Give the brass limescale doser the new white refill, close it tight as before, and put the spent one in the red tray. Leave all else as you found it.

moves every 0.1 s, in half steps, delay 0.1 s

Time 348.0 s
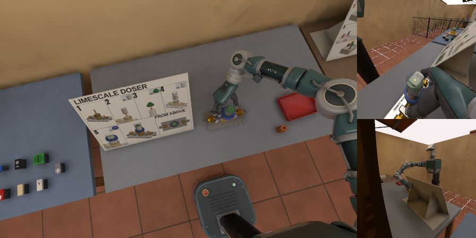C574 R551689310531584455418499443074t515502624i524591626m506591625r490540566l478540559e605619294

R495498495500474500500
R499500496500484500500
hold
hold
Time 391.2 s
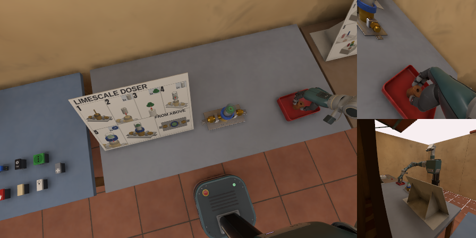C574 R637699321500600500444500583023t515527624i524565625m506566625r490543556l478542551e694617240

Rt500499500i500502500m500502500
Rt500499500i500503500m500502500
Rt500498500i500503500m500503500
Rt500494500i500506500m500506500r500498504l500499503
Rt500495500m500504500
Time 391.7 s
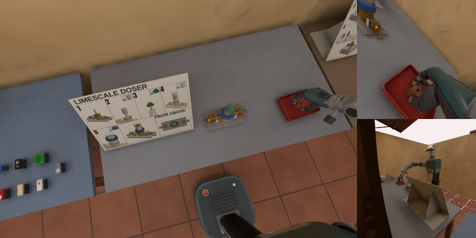C574 R638699321500600500444500583032t515524625i524570625m506571625r490543557l478541552e694617240

Rr500498507l501498506
Rr500500504
Rt500496500i500504500m501504500r500500504l500500503
Rt500492500i500509500m501508500l500500502
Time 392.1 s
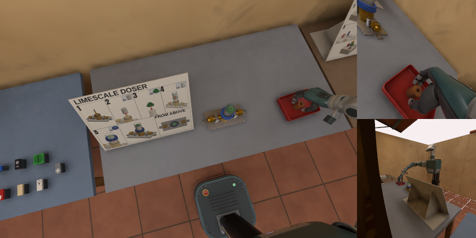C574 R638699321500600500444500583038t515520624i524573626m506573625r490541563l479539557e694617240

Rr500500502l500500502
hold
Rt500498500i500501500r500499501
Rm500501500r500499501
hold
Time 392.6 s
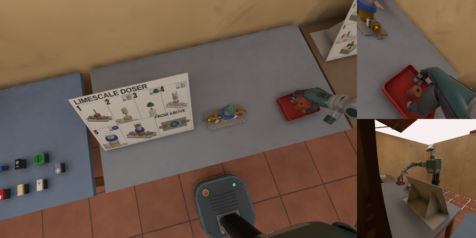C574 R638699321500600500444500583054t515512625i524581626m507581626r490540566l478539559e694617240

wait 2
R498490498
R498478498
R496464497
R497456495t500498500i500502500m500502500
R497450495
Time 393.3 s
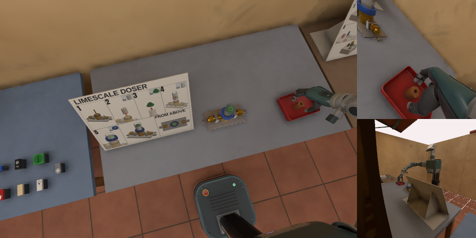C574 R638695321500600500444500583054t515512625i524581626m507581626r490540566l478539559e695617238

R499448492t500498500i500502500m500502500
R502448486t500493500i500507500m500507500
R505448481t500497500i500502500m500502500
R505448479t500493500i500506500m500506500
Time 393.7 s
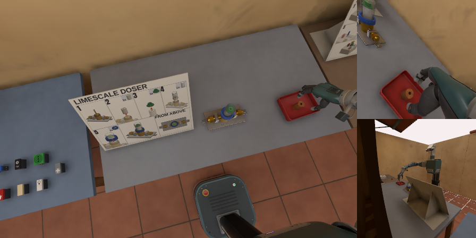C574 R638684320500600500444500583061t515509625i524585626m507585626r490540566l478539559e696616234

R505448479t500497500i500503500m500503500
R505446479t500492500i500508500m500508500
R505448479t500497500i500503500m500503500
R503458480t500493500i500507500m500507500
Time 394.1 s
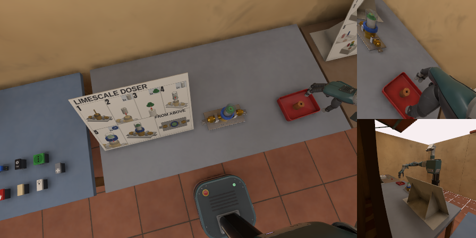C574 R639674316500600500444500583074t515502625i524592626m507591626r490540566l478539559e698616228

R502470484t500490499i500510500m500511500
R500484490t500489498m499512499
R499494496i500505499
Ri500503499m500503500
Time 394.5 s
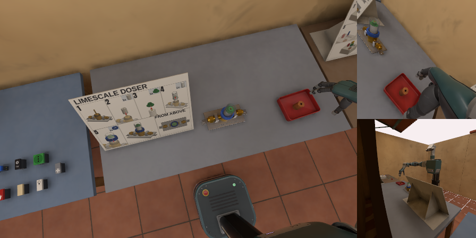C574 R640667313500600500444500583096t515491624i524603625m507603626r490540566l478539559e698616225

hold
hold
hold
hold
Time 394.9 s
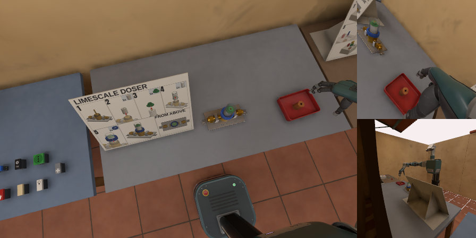C574 R640667313500600500444500583096t515488623i524605624m506607625r490540566l478539559e698616225

hold
hold
hold
hold
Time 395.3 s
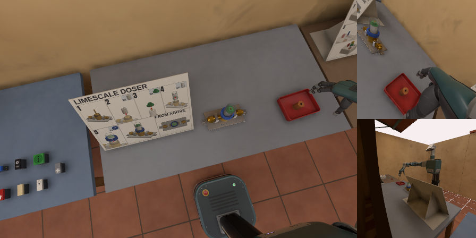C574 R640667313500600500444500583096t515488623i524606624m507607625r490540566l478539559e698616225

hold
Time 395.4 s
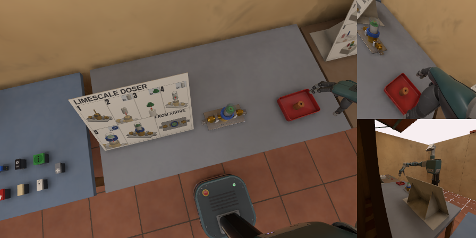C574 R640667313500600500444500583096t515488623i524606624m507607625r490540566l478539559e698616225

hold
hold
hold
hold
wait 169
done
